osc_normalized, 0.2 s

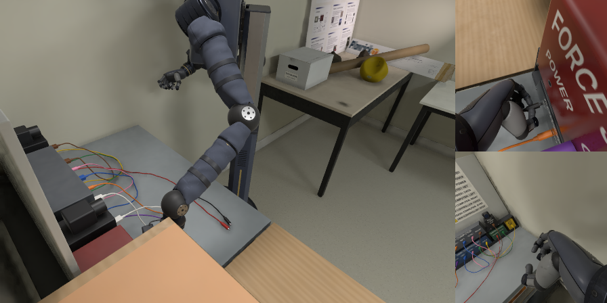R 281 -122 223, 3 85 -53, 100 -4 0, 15, tips 17 25 106, 18 68 107, 6 44 74, -10 40 66, -21 39 59. L 115 709 52, 64 9 -76, 69 -51 52, 1, tips 18 -34 106, 19 -56 108, 7 -44 67, -10 -42 60, -22 -40 54. Base. Camera -90 1106 786, 4 -81 -59, -99 -9 6

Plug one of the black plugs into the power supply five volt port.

[0.000, 0.000, 0.000, 0.000, 0.000, 0.000, 0.69, 0.000, 0.000, 0.000, 0.000, 0.000, 0.000, 0.000, 0.000, 0.000, 0.000, 0.000, 0.000, 0.000, 0.000, 0.000, 0.004, 0.003, 0.000, 0.000, 0.000, 0.000, 1.00, -0.004, -0.011, -0.007, -0.003, 0.010, -0.006, 0.000, 0.000, 0.000, 0.000, 0.000, 0.000, 0.000, 0.000, 0.000, 0.000, 0.000, 0.000]
